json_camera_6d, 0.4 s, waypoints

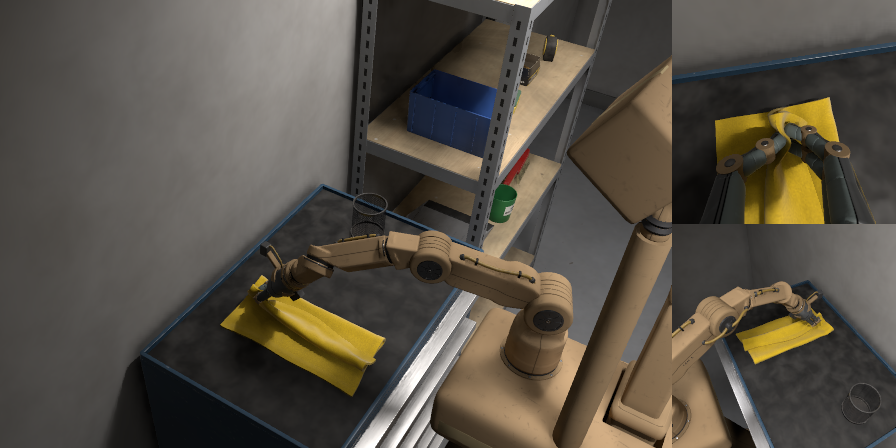R -156 149 1561, -56 34 76, 59 -47 65, 0, tips 0 -5 119, 10 7 121, -10 8 121. Camera 1176, 4 -76 -65
{"arm": {"position": [-0.156, 0.149, 1.561], "rotation": [-0.580, -0.812, -0.060, 0.594, -0.472, 0.652], "gripper": 0.000, "thumb": [0.000, -0.005, 0.119], "index": [0.010, 0.007, 0.121], "middle": [-0.010, 0.008, 0.121]}}

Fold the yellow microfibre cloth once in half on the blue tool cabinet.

{"arm": {"position": [-0.162, 0.157, 1.565], "rotation": [-0.581, -0.811, -0.074, 0.571, -0.471, 0.673], "gripper": 0.000, "thumb": [0.000, 0.013, 0.108], "index": [0.010, -0.009, 0.113], "middle": [-0.010, -0.009, 0.113]}}
